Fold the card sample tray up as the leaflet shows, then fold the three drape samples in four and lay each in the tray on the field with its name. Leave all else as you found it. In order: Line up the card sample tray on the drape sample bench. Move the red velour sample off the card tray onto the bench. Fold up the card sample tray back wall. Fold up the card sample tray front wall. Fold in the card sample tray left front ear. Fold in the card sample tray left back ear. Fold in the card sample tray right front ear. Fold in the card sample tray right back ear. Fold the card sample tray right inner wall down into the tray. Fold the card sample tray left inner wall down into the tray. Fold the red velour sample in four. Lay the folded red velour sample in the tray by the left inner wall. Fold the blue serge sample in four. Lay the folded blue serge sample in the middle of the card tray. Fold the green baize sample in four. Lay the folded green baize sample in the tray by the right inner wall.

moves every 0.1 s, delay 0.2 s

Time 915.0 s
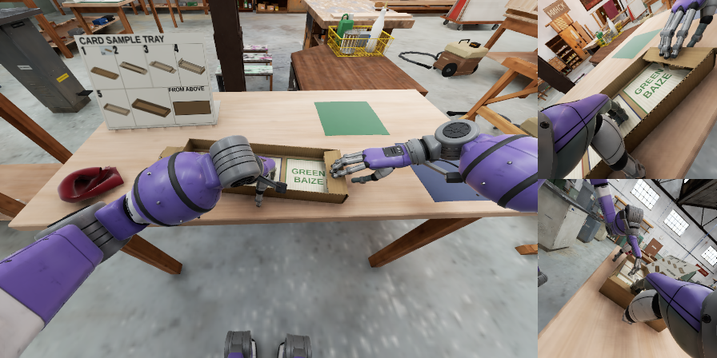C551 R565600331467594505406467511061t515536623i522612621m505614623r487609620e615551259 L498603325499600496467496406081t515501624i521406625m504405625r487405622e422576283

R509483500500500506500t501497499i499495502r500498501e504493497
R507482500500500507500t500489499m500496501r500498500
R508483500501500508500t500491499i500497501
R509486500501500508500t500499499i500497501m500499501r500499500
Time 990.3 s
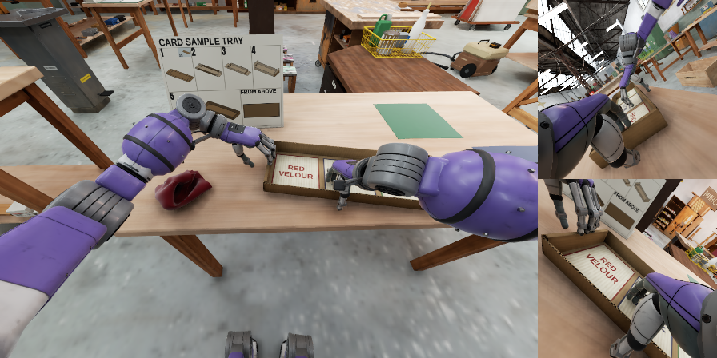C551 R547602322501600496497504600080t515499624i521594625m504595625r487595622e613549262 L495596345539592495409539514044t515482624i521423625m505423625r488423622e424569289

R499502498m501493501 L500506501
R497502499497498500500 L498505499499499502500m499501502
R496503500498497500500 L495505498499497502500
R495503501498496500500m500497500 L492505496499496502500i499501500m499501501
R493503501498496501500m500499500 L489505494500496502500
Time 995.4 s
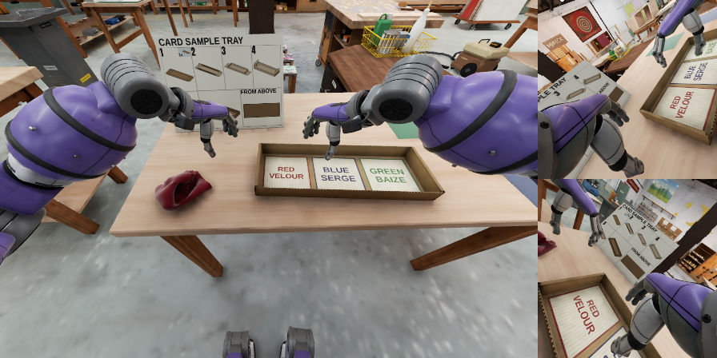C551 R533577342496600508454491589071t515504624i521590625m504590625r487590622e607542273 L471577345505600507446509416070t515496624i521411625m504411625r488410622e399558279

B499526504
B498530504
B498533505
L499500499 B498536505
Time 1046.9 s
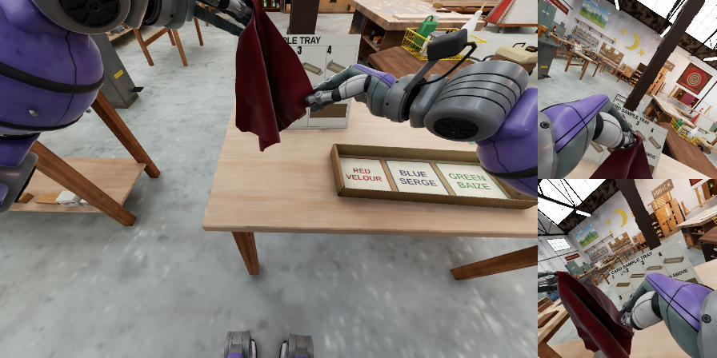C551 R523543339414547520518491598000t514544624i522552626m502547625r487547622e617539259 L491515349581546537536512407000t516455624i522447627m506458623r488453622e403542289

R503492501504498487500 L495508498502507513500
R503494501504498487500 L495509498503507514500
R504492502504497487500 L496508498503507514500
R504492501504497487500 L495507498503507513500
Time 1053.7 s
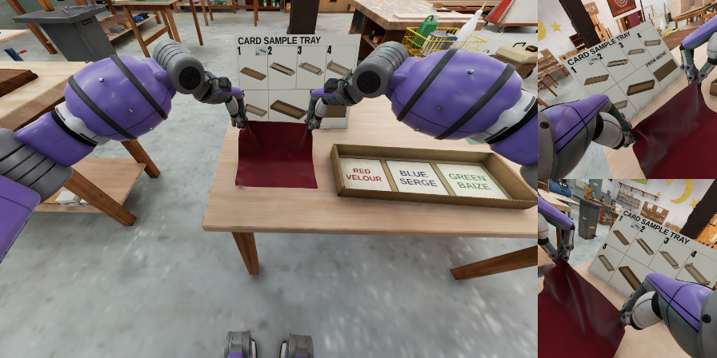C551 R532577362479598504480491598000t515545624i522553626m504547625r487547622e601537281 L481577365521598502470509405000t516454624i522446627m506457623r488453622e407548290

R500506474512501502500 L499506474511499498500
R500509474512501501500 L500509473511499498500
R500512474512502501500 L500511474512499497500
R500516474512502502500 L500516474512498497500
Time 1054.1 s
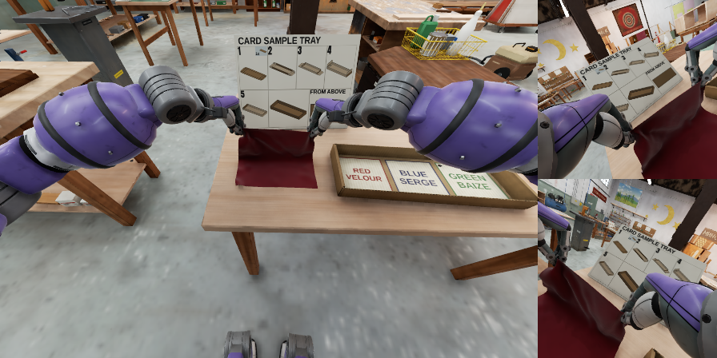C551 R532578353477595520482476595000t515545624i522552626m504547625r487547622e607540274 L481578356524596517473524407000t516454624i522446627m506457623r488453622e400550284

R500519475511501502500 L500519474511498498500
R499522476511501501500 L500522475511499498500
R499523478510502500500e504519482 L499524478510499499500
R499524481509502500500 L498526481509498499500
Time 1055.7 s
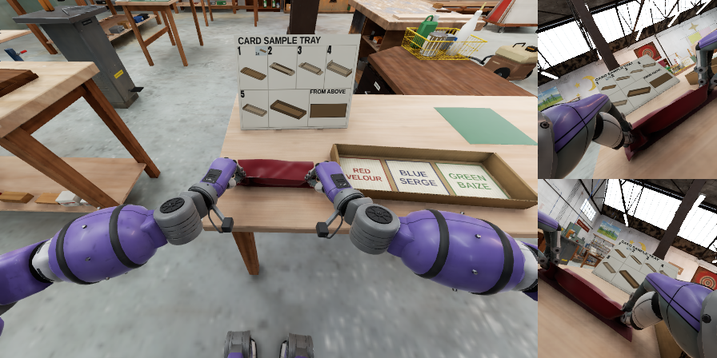C551 R531601331479581554490443582000t515545624i522552626m504546625r487547622e611562254 L480600334526582552482557420000t516454624i522446627m506457623r488453622e394570260

R501469524491500499500 L503471525491500502500
R502468528491500498500 L502469528491500502500
R502470531490500499500 L502470530491500502500
R501472532490500499500 L502472532490500502500e511476532
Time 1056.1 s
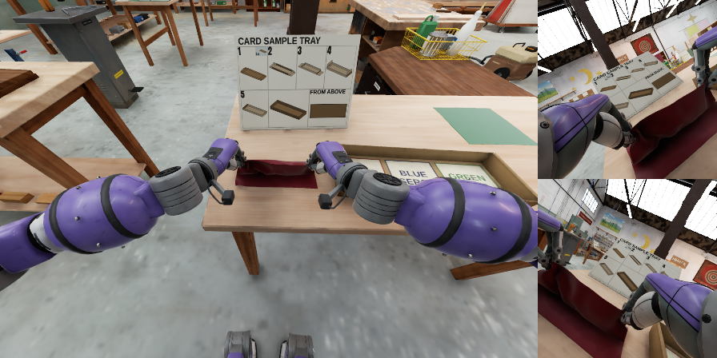C551 R531589340480587545489453588000t515545624i522552626m504546625r487547622e611553263 L481589343523588542480547414000t516454624i522446627m506457623r488453622e397563272

R501476531490500499500 L502477533490500502500
R501483529492500499500 L501483532492500502500
R501489529495500499500e488486519 L502489530495500501500
R500497527497500500500 L501495527
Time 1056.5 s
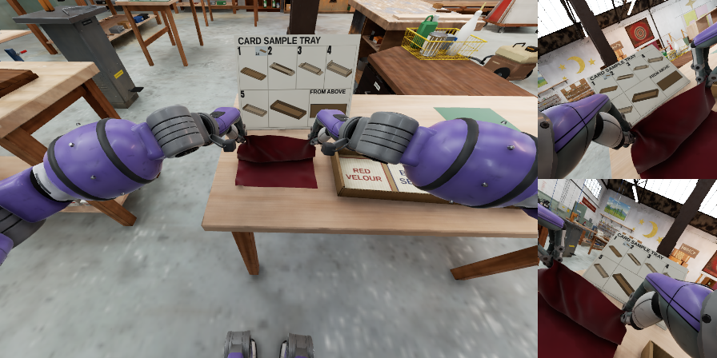C551 R532579351482592534489464593000t515545624i522552626m504546625r487547622e608546271 L482579354521593531479535409000t516454624i522446627m506457623r488453622e400556281

R500502523499500500500 L500500522
R501504509501500500500 L499502508
R501503495503500500500 L499503494502500500500
R500507483504500500500 L499507482504500499500
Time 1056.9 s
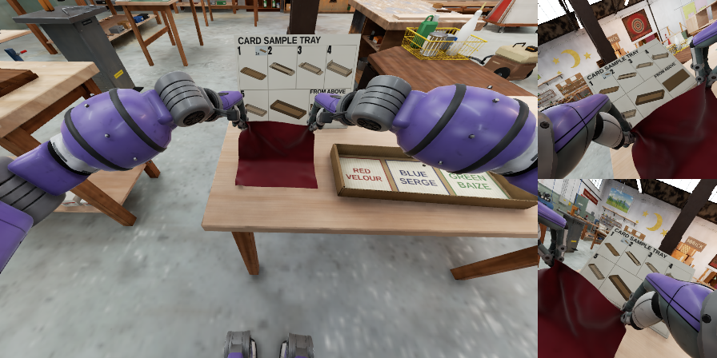C551 R532577362482594528488469594000t515545624i522553626m504546625r487547622e603543277 L482577366520594527479531407000t516454624i522446627m506457623r488453622e406553287

R499512477504500501500 L500512475505500499500
R499516474506500501500 L500516473506500499500
R500518475507500501500 L500518474506500499500e488512480
R499521475507500501500 L499521475507500498500e489513479
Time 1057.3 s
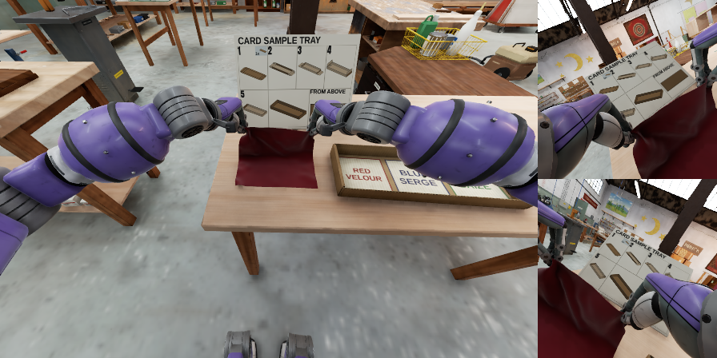C551 R532580356482592534488464593000t515545624i522552626m504546625r487547622e607547272 L482580358521592532479536409000t516454624i522446627m506457623r488453622e402558281

R498524476507500501500 L499524476507500498500
R498526475507500501500 L498526477507500498500
R498523477507500501500e504516482 L498524479507500499500
R500522479507500501500 L498522481507500499500
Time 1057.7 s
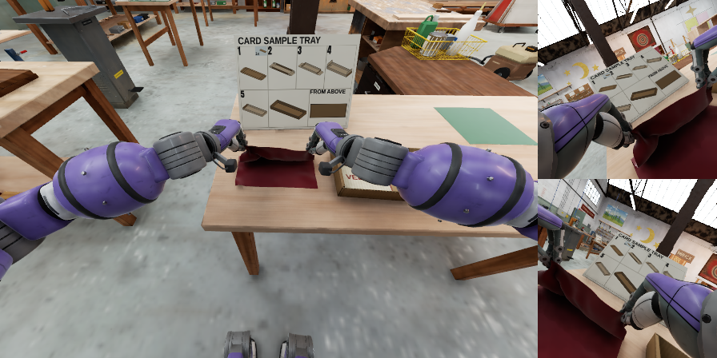C551 R532588347481589542489455589000t515545624i522552626m504546625r487547622e609553265 L482588349523589540480544413000t516454624i522446627m506457623r488453622e398562274

R500520482507500501500 L498520482507500499500
R500516484506500501500 L498516485506500498500
R499513487505500501500 L499514486505500499500
R500507492 L500508492
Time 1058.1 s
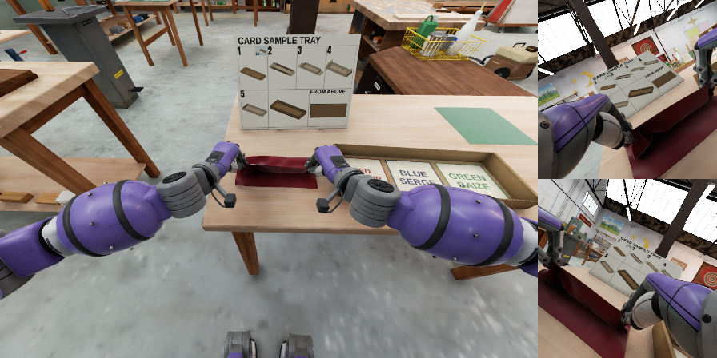C551 R531597338480584551489446584000t515545624i522552626m504546625r487547622e610560258 L481597342525584549481554418000t516454624i522446627m506457623r488453622e396569265

R500503498
hold
hold
hold
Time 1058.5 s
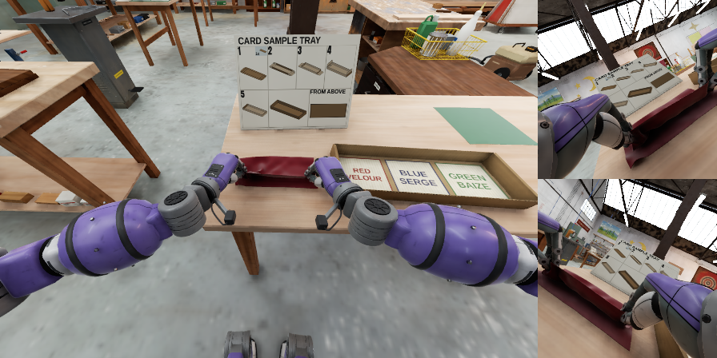C551 R531600335479581555490443581000t515545624i522552626m504546625r487547622e610563254 L481600338525581553482557420000t516454624i522446627m506458623r488453622e396572260

R500499499t504528485i497480491m501492496r500501500 L500500498t503472485i497522490m499504497
R500499498t502514493i498491496m500502499r499508501 L500499497t501487493i498510495m498494501r499492501
R501499497t500489500i500509500m500516501r499520502 L499499496t500510500i500491500m499479504r499485501
R502498495t501481500i499519499m500525500r500520500 L498498495t500522501i500483499m499472504r499475501
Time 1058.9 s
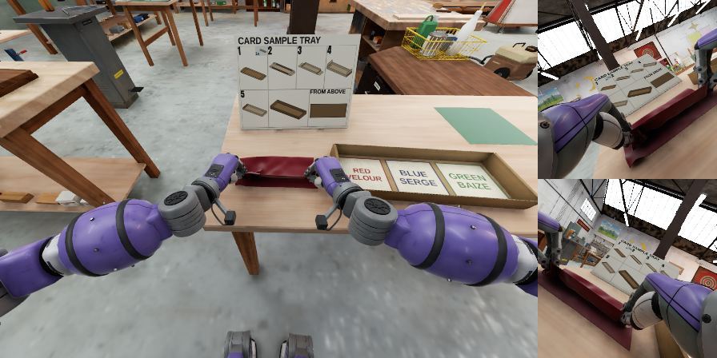C551 R531600335479581554490443581000t515545624i522553626m504546625r487549622e611563254 L481600338525581552482557420000t515454624i521446627m505457622r487451622e395572260

R502497493t501476501i499519499m499522501r501513499 L497497492t500526502i499483499m499477504r501483499
R502496490t500483501i499513499m500513500r501508499 L497496490t499519501i499488499m500488500r501490499
R502494487498500500500t499492500r501505500 L497494487498500500500t499507500i500496500m500495499
R502490486496500499500t499498500i501500500m501501500 L497490486496500500500
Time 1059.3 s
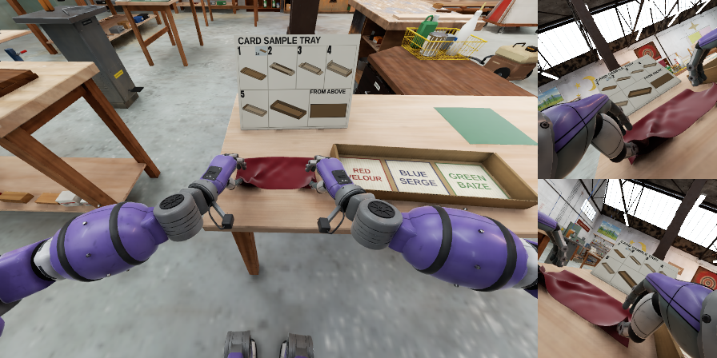C551 R532599332479581555490443581034t516523624i521572625m503571625r487569622e612562252 L480599335525581552482557420033t515477625i521428625m504430626r488429622e394571258

R501482487493500499500i500499500 L497481487492500501500
R501475490489500498500e506478509 L497474491489500503500e493477515
R502468497485500498500e505471517 L498467497486500504500e496473525
R502467502483500498500 L498467502484500504500
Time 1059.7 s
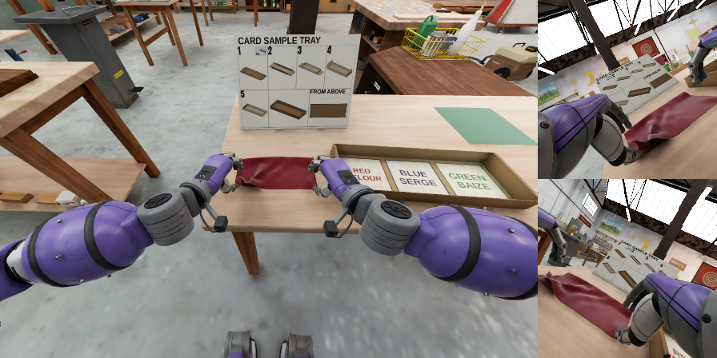C551 R532592326480586546489451587036t515521624i521572625m504572625r488572622e615556253 L478592329524587544481549415036t515479625i521427626m504428625r488427622e391565260

R501477502488500498500 L499477502488501502500
hold
L500499500
R500500500
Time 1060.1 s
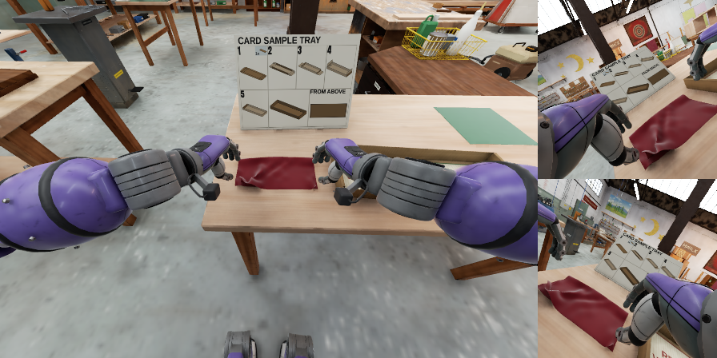C551 R533583326482593532488466593036t515521624i521572625m504572625r488573622e615549258 L478583329521593530479534408036t515479625i521428626m504428625r488427622e391558267

R500500502500499500500t500498500i500502500m500502500r500502500 L502500501500501501500t500501500i500499500m500499500r500498500
R500502506499493499500 L507502501499506503500t500502500i500498500m500498500
R501504511498486497500 L514503502499512504500
R502505514497482497500 L517503502499515505500
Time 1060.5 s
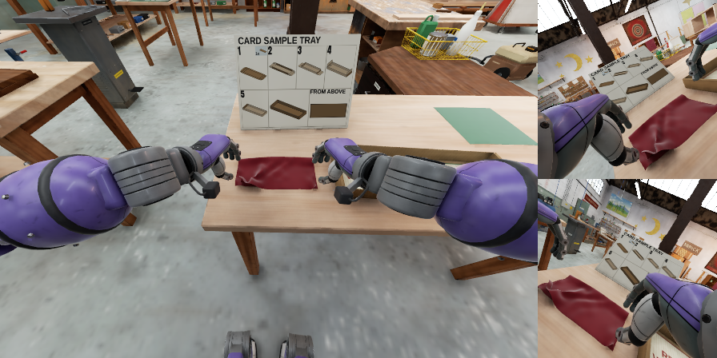C551 R533583326482593532487466593038t515520624i521573625m504573625r488574622e615548258 L478583329520593530477534409037t515479625i521427626m504427625r488426622e391558268

R501504515497482497500 L517504502499515506500
R500504514498482497500 L517503502499515506500
R499504514498482497500 L516504502499515506500
R500504515498482497500 L517503503499516505500
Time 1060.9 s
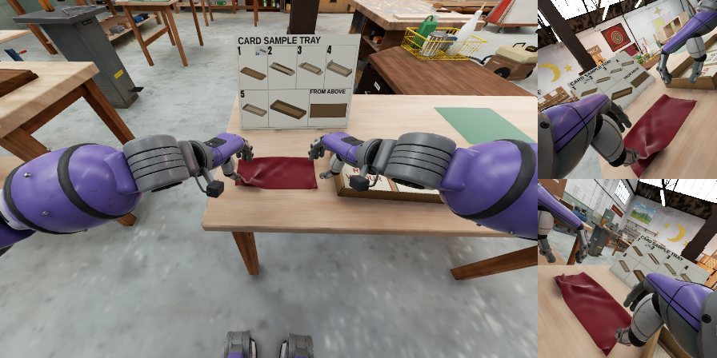C551 R533585332480595522460471587040t515519624i521574625m504574625r488574622e616544259 L486585330518596523454529416040t515481625i521426626m504426625r488426622e394557274

R500503515498482497500 L517503503499516505500
R501504514498482497500e494487515 L517503503499515505500
R501504514497482496500 L517504502499515506500e511492516
R500504514497483496500 L517504503499516506500
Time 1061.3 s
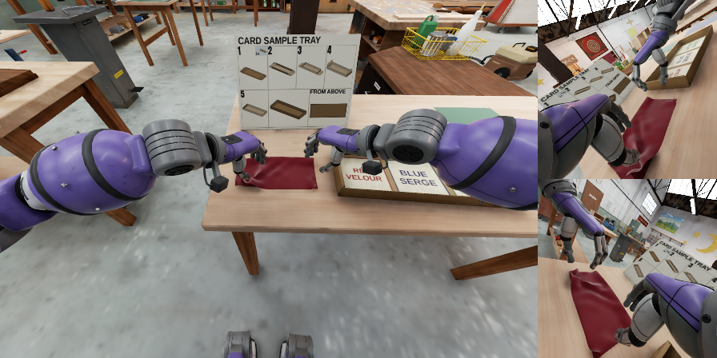C551 R533587338479597514438476574040t515519624i521574625m504574625r488574622e614539264 L493586331515597518434524428040t515481625i521426626m504426625r488426622e399556279

R499504513498482497500 L517503503499516506500
R499505513498482497500 L523506502499517506500
R500504513498482496500 L529506502499517506500
R500504513498482496500 L533506502499518507500
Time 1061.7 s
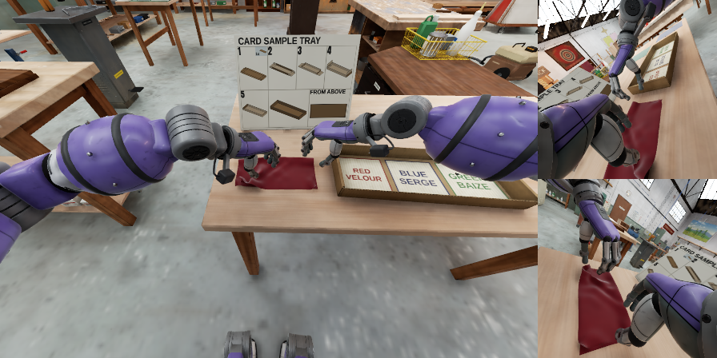C551 R533589344482598505420482557040t515519624i521574625m504574625r488574622e609538272 L500588332510598514418516445040t515481625i521426626m504426625r488426622e405553287

R500504513498482497500 L532506502499518507500
R499504513498482497500 L532506502499518507500
R498505514498482496500 L532507502498518507500
R498505514498482496500 L532507503498519507500
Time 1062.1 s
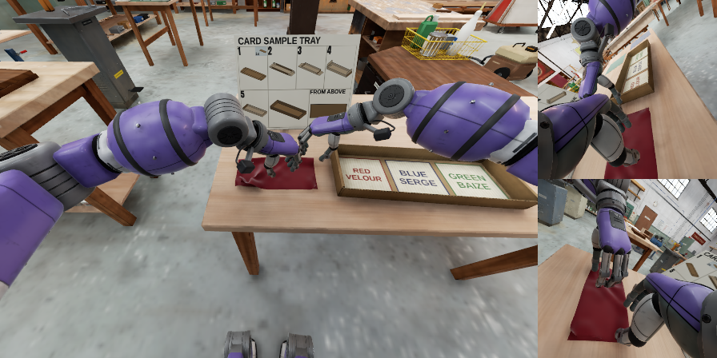C551 R533591348485599499408487538040t515519624i521574625m504574625r488574622e603541278 L512591332504599511406508466040t515481625i521426626m504426625r488425622e415552294

R499505513498484496500 L532507502499518506500
R499510508498489497500 L532506501499519506500
R500516502 L529507501499517506500
R500520499 L519515500500511504500e528499505
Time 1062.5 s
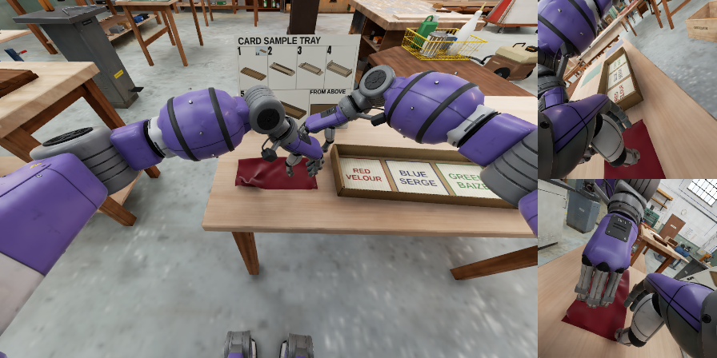C551 R533593353491599493401492515040t515519624i521574625m504574625r488575622e591542288 L525594333497600509400498491040t515481625i521426626m504426625r488425622e432550301

R501519499 L507523500501504502500e510506500
R500516499e500505499 L500520500
R500512500e500503500 L500513500
R500506501e499501500 L501506500
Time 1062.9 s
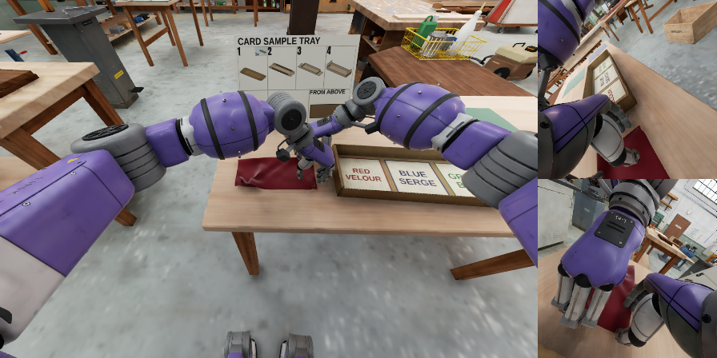C551 R533601353492599492401493513040t515519624i521574625m504574625r488575622e587546289 L531601333493599509400492505040t515481625i521426626m504426625r488425622e443551303

R500507500e498503500 L500507500
R500504501 L500504500
hold
Li500499500
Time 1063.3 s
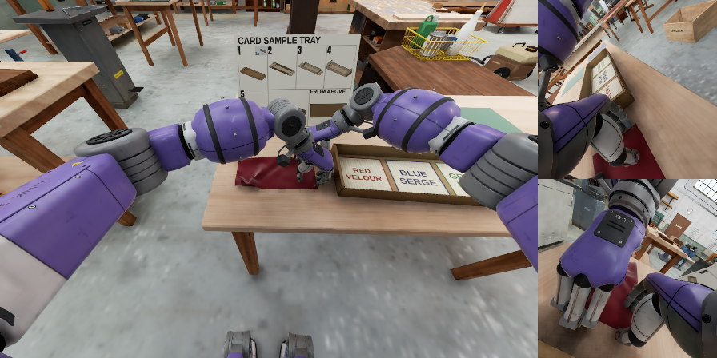C551 R533603353492599492401493514040t515519624i521574625m504574625r488575622e587546290 L532603333493599509400493505040t515481625i521427625m504426625r488425622e443552303

hold
Rt500503500i500498500m500497500r500496500 Lt500496500i500502500m500503500r500504500
R501502500t500505500i500496500m500495500r500494500 L499503500499500499500t500494500i500504501m500505500r500506500
Ri500496500m500495500r500494500 L499503501499500497500m500505500r500506500
R500502500500500501500i500496500m500495500r500494500 Lt500495500i500505500m500505500r500506500
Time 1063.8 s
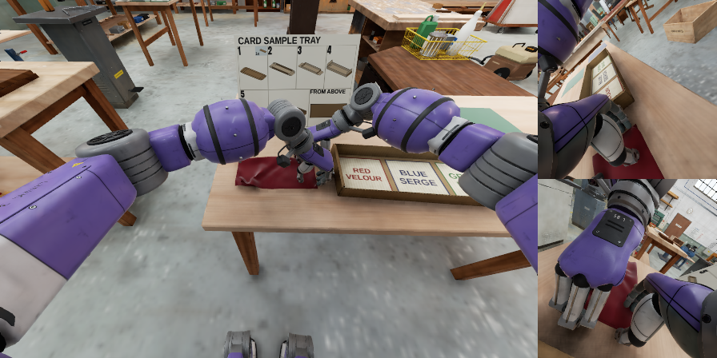C551 R533603353492599492401494514038t516519624i521573625m504573625r488572622e587546290 L532603333494599509400493505037t515479625i521427625m504427625r488428622e443552303

Rt499504500i500496500m500495500r500494500 Lt500495500i500507500m500505500r500506500
Rt499504500i500496500m500495500r500494500 Lt500495500i500508500m500505500r500506500
Rt499504500i500496500m500495500r500494499 Lt500495500i500507500m500505500r500506499
Rt500505500i500496500m500495500r500494499 Lt500495500i500509499m500505500r500506499
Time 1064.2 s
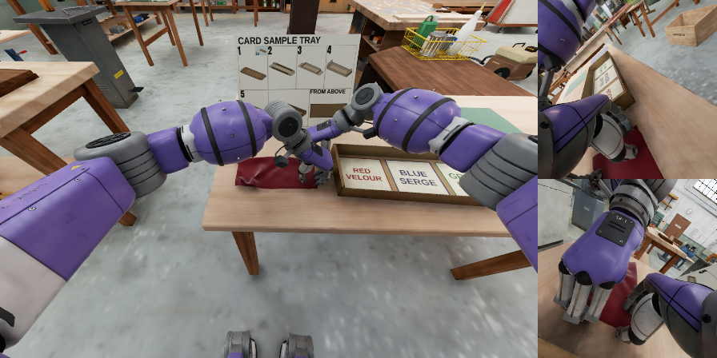C551 R534603353492599492401493514029t515522624i521568625m504566625r488564622e587546290 L532603333497600509400497505024t515472625i521432626m504434625r488436622e442553303

Rt500505500i500496500m500495500r500494500 Lt500495500i500509499m500505500r500506500
Rt500506500i500496500m500495500 Lt500495500i500508499m500506500
Rt500506500i500496500m500495500r500495500 Lt500495500i500506500m500506500r500505500
Rt500506500i500496500m500495500r500495500 Lt500495500i500506500m500506500r500505500
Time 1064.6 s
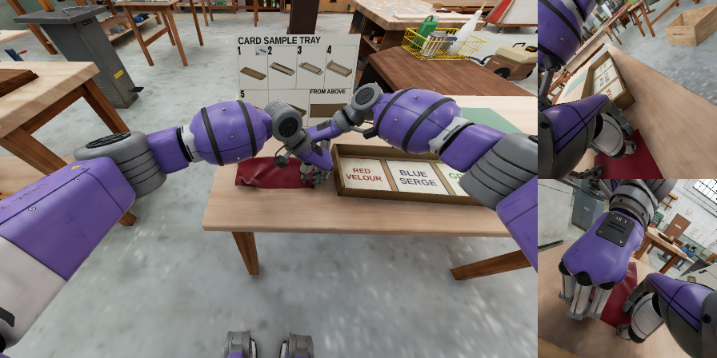C551 R534603353492599492401493514021t515526625i521563625m504560625r488557622e587546290 L532603333497600509400496505011t515466625i521441626m504440626r488443622e442553303

Rt500507500i500496500m500495500r500495500 Lt500494500i500506500m500506500r500505500
Rt500507500i500495500m500495500r500495500 Lt500493499i500508498m500506499r500505500
Rt499507500i500495500m500495500r500495500 Lt501491499i500508498m500507499r500505500
Rt499508499i500495500m500495500 L499503500t501494499i500505499m500503499
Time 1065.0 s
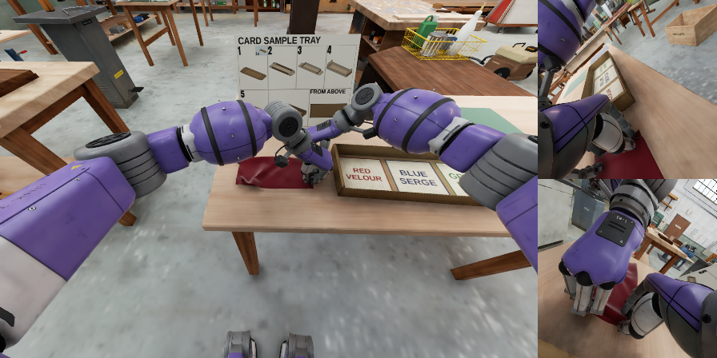C551 R533603353492599492401493514008t516532625i521557625m504553626r488550622e587546290 L532603333497600509400496505001t514463626i521447626m504447626r487450622e442553303

Rt499509499i500495500m500494500 Lt502486495i499509497m501505497
Rt500505498i500494499m500499499 Lt504473489i498516493m501509495
R500498500500500499500i500493498 L498498500t506463482i497522490m501512494
R499493500t500510497i500497499m500496498 L498493500t506463482
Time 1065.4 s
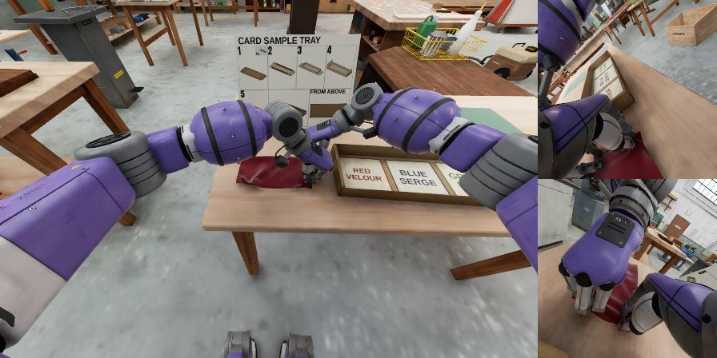C551 R533603353492599492401493514000t515536626i521551626m504550626r488547622e587546290 L532603333496600509400496505000t513461625i521449626m504449626r487453622e442553303

R497488500500500498500t501522493i499492496m500493497 L497489501
R496486500t503531487i499486493m501490496 L497487500
R497487500499500498500t504531484i498482491m501491495 L496486500t506464482
R498488501t505529485i500481491 L497487500
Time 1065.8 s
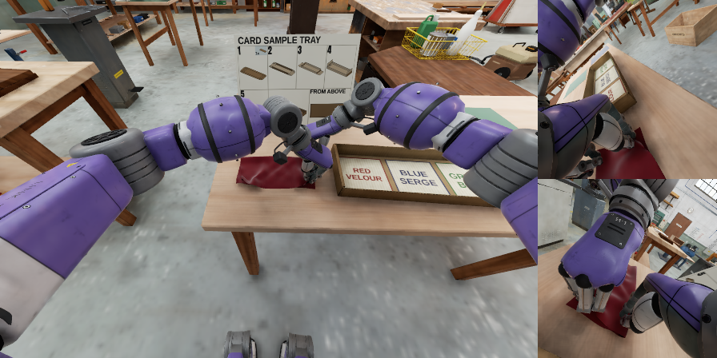C551 R532599353494600492401495513000t514543623i519551625m504547625r488547622e587544290 L531599333496600509400496505000t513460625i522450626m502452625r488453622e441552303

R498492501m500494495r500504500 L498492500
hold
Rm500494496
hold
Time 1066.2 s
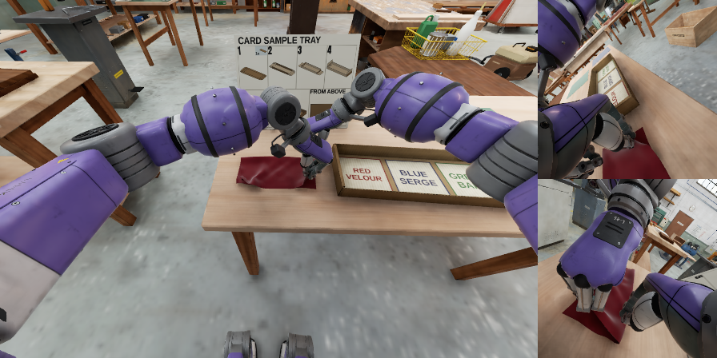C551 R532595353495600492401496514000t514546623i521552626m504547624r488550622e587542291 L530596333496600509400496505000t513460625i522450626m502452625r488453622e440550303

Rt504522488i499483492m501495497
Rt504521490i499483493
Rt505526486i499480491m502494497
R500501499501500500500t505520490i502484493m502498498r499503500 L502503500
R499503498502500501500t502499499i503499498m500511502r500508500 L504508500500500501500
